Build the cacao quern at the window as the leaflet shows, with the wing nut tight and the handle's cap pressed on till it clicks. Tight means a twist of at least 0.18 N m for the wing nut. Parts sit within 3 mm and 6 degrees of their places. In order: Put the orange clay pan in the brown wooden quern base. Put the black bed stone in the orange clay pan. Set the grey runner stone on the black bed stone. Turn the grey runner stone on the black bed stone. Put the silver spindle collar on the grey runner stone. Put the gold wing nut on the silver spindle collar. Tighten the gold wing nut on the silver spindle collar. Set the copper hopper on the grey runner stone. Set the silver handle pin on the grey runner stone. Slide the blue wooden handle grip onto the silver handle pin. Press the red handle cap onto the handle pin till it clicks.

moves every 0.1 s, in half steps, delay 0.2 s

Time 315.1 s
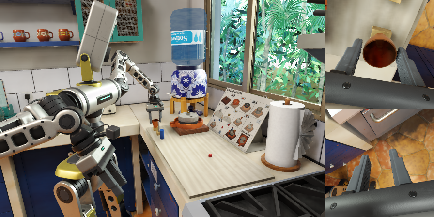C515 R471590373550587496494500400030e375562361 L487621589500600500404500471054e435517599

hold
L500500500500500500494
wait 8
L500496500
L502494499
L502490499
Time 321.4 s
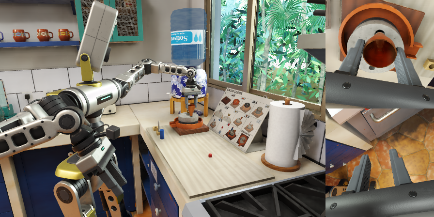C515 R471590373550587496494500400030e375562361 L545595580500600500404500472047e475530597

L498508501
L498510501
L500510500
L500510500
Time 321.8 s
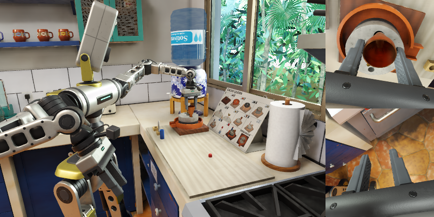C515 R471590373550587496494500400030e375562361 L544597580500600500404500472047e475531597

L499510498
L499508498
L497508499
L498508501
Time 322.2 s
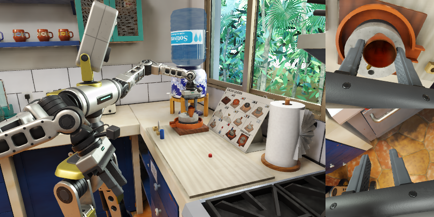C515 R471590373550587496494500400030e375562361 L544599580500600500404500472047e475531597

L498510501
L497510499
L497508499
L497508499
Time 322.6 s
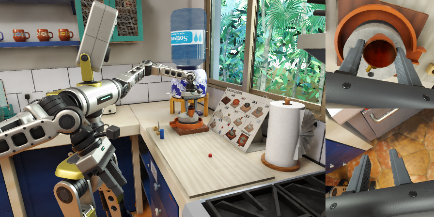C515 R471590373550587496494500400030e375562361 L544601580500600500404500472047e476532597

L498508501
L500500500
L498500501
hold
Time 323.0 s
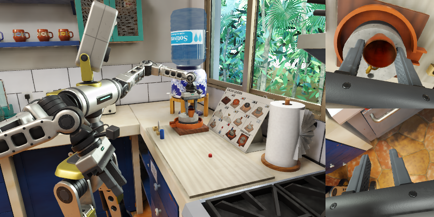C515 R471590373550587496494500400030e375562361 L544602580500600500404500472047e476532597

hold
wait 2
L497500499500500500517
hold
hold
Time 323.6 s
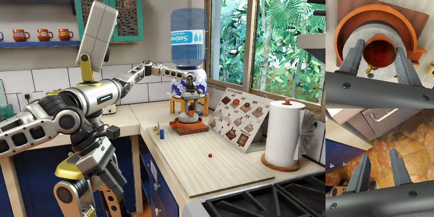C515 R471590373550587496493500400030e375563361 L544602580500600500404500472047e476532597

hold
hold
L503500501
hold
hold
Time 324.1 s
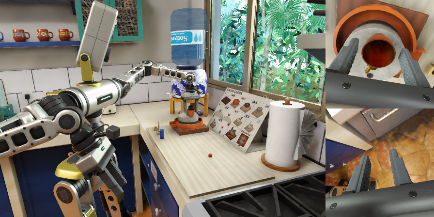C515 R471590373550587496494500400030e375562361 L544602580500600500404500472064e475533597

L500488500
L498474501
L495462498
L489458496
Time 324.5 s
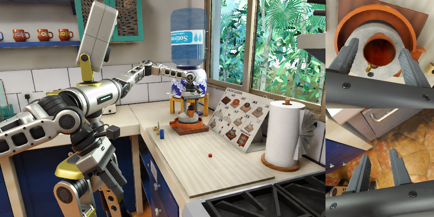C515 R471590373550587496494500400030e375562361 L544599580500600500404500472064e475532597

L473464495
L457478494501498502476
L446490491e458502519
L441498489500500500500
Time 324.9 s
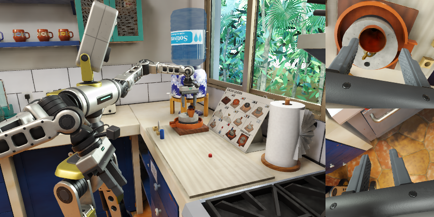C515 R471590373550587497494500400030e375562361 L540592579500600500404500471064e472531599

L436500487
L432504489
L433510491
L435514490
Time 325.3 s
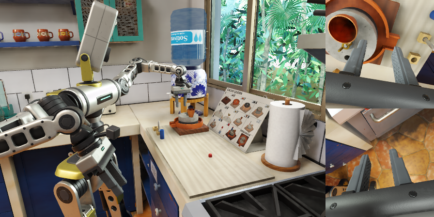C515 R471590373550587497494500400030e375562361 L526591576501600500404501471040e461528602

L437516491
L440518492
L439518490
L439520490
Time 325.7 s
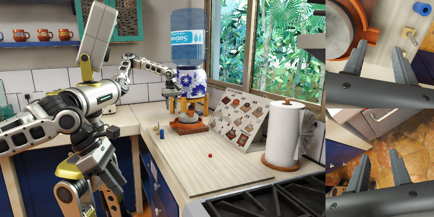C515 R471590373550587496494500400030e375562361 L512595574501600500404501471040e449520601

L439522490
L444524490
L455530491
L467536492
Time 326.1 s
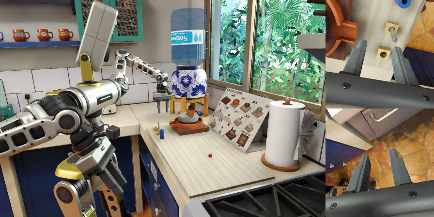C515 R471590373550587496494500400030e375562361 L499600572500600500404500471040e440515598

L480536496
L492530497
L496516497
hold
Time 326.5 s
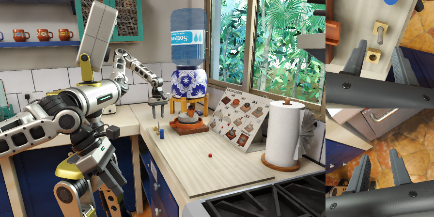C515 R471590373550587496494500400030e375562361 L492607570500600500404500471040e437514598

L500500500
hold
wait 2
L500506500500500500486
L500512500
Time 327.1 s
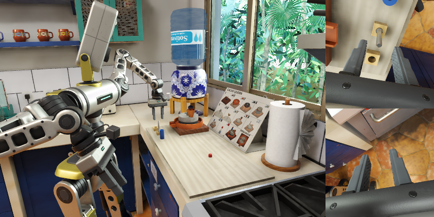C515 R471590373550587496494500400030e375562361 L492608570500600500404500471040e438514598

L501520502
L503526501
L502528499
L500530500
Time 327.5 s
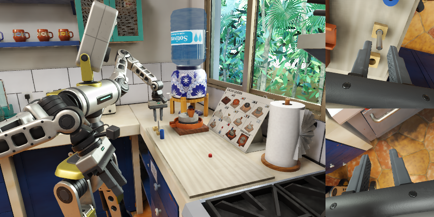C515 R471590373550587496494500400030e375562361 L492612570500600500404500471026e440515599

L501528502
L501528502
L503522501
L502516499
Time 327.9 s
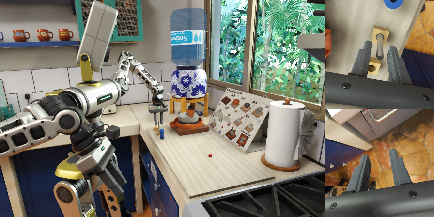C515 R471590373550587496494500400030e375562361 L493618570500600500404500471026e445518600

L500510500
hold
hold
hold
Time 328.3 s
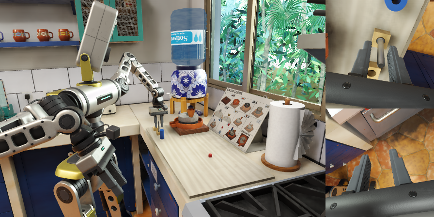C515 R471590373550587496494500400030e375562361 L493621570500600500404500471026e447520601

L500498500500500500474
L497498499
hold
hold
hold
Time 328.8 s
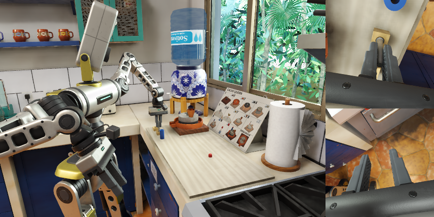C515 R471590373550587496494500400030e375562361 L492621570500600500404500471009e447520601

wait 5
L500496500
L498492501
L498486501
L500482500
L500480500
